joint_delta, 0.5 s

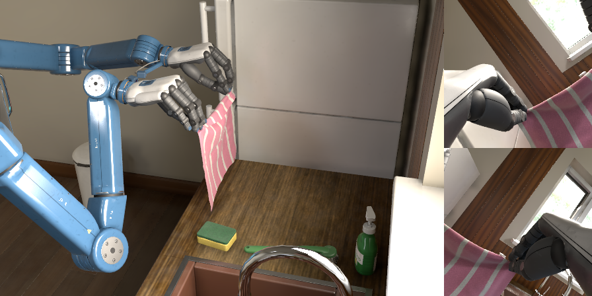R joints 24 12 -34 138 -61 -108 33, 622 -270 317, 49 -51 -71, 50 -50 71, 0, tips 21 54 178, 30 71 178, 5 69 178, -18 70 173, -40 73 155. L joints 61 32 -63 110 25 -34 42, 792 -103 308, 49 -50 -71, -49 51 -71, 0, tips 21 -58 177, 30 -72 179, 5 -71 178, -18 -70 173, -39 -73 155. Torso joints 484. Camera 105 -1440 1001, 38 77 -52, 88 -47 -4

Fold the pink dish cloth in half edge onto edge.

Rt502518494i499491497m500496498 L500500500500500500500501t502485495i499509497m501505498r500500500l500500500
